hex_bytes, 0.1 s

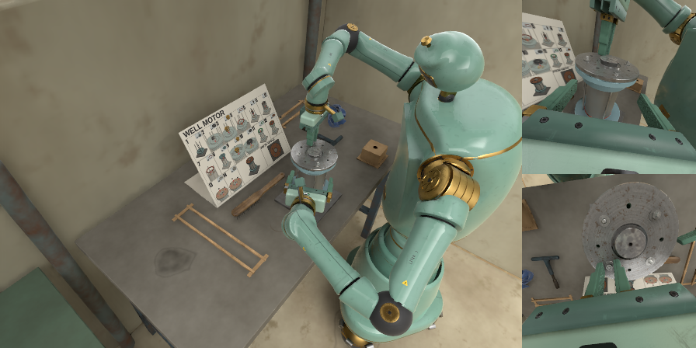R 160 715 881, 0 100 0, -54 0 -84, 17. L 146 753 738, 27 14 95, 96 0 -27, 108. Base. Camera 952, -1 70 71, 100 1 0

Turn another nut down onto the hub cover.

8008018047FD802648D7C80080080080080080003E800800800
